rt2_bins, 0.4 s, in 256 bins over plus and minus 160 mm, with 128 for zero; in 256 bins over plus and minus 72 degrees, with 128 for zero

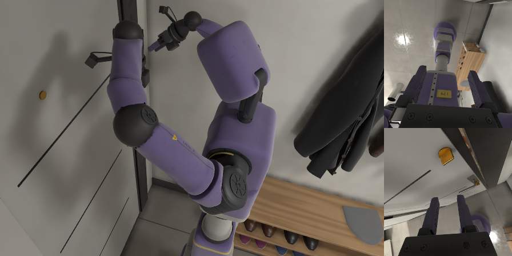R 385 -369 1455, 72 13 -68, -24 -88 -42, 29. L 305 -16 1530, 0 0 -100, 0 -100 0, 68. Camera 34 522 2048, 14 -68 -72, -96 -28 8

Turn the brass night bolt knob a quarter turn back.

0 148 124 97 175 101 97 146 118 135 104 128 128 128 0
